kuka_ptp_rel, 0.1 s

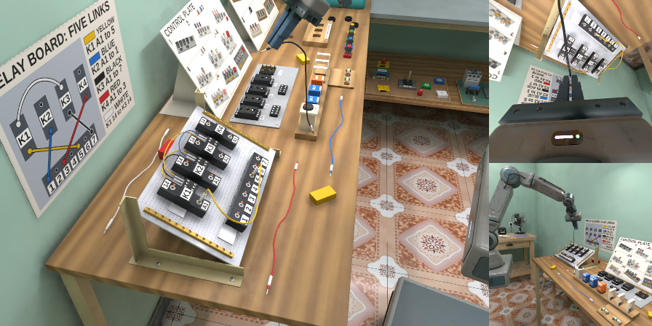R joints -10 18 -18 96 42 49 97, 639 56 337, 42 39 -82, -78 61 -11, 5. Torso joints 527. Base. Camera 298 831 708, 36 -68 -64, -88 -47 -1

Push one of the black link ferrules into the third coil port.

PTP_REL {A1 -4.55, A2 2.83, A3 -1.84, A4 -2.78, A5 -7.17, A6 1.05, A7 5.90}
GRIP(0.0)
